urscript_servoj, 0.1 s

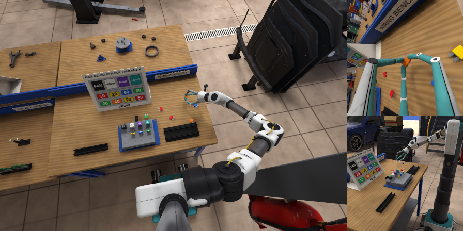R joints 46 60 -74 81 -64 24 -57, 650 -229 63, 55 53 -65, -46 -46 -76, 19, tips 0 -10 195, 18 4 198, -19 4 199. Torso joints 493. Base. Camera 35 -22 1135, 40 -7 -91, -18 -98 -1
servoj([0.7998, 1.0468, -1.2861, 1.4159, -1.1252, 0.4114, -0.9914])
rq_move(228)
set_thumb([0.000, -0.010, 0.195])
set_index([0.018, 0.004, 0.198])
set_middle([-0.019, 0.004, 0.199])
set_torso([0.493])
set_base([0.000, 0.000, 0.0000])

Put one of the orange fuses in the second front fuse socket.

servoj([1.0093, 1.0727, -1.4308, 1.5372, -1.4326, 0.4965, -0.7316])
rq_move(249)
set_thumb([0.000, -0.009, 0.196])
set_index([0.002, 0.001, 0.194])
set_middle([-0.003, 0.001, 0.194])
set_base([0.000, 0.000, 0.0001])
